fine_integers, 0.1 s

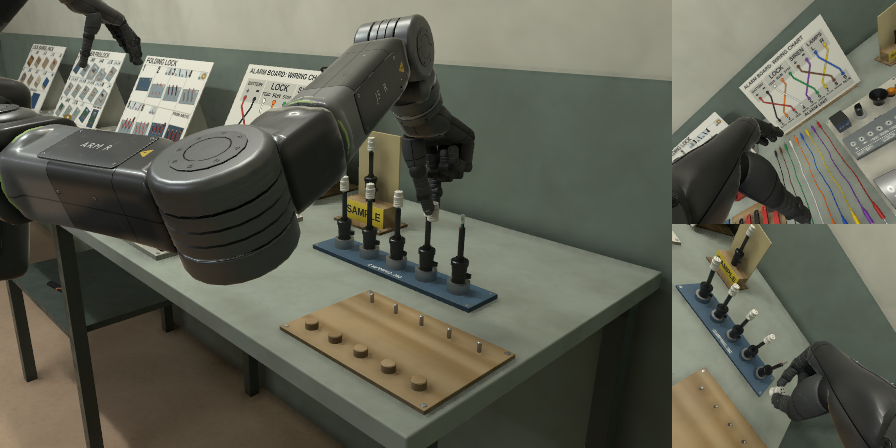R 506 -441 964, 4 -13 -99, 96 29 0, 2, tips 15 34 125, 16 57 125, 7 45 63, -10 42 56, -22 41 51. L 439 361 1105, 0 0 -100, -100 0 0, 96, tips 15 12 123, 21 -106 124, 4 -106 125, -13 -107 122, -28 -104 102. Base. Camera -113 -926 1197, 64 70 -32, 74 -68 0
50638,-44054,96384,18118,24299,-1181,211,1500,3401,12469,1615,5716,12549,670,4509,6272,-1038,4195,5593,-2179,4106,5102,43871,36063,110538,-22208,22209,22,9600,1504,1197,12309,2111,-10566,12423,399,-10620,12530,-1255,-10690,12154,-2814,-10437,10222,0,0,0

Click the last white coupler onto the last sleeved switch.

54502,-43643,97983,18102,24256,-1198,0,1609,4449,12119,1779,4666,12171,667,4506,6255,-1062,4221,5574,-2131,4105,5087,43824,36085,110438,-22226,22221,31,9600,1504,1197,12309,2111,-10565,12424,399,-10619,12530,-1256,-10690,12154,-2815,-10437,10222,-2,7,4
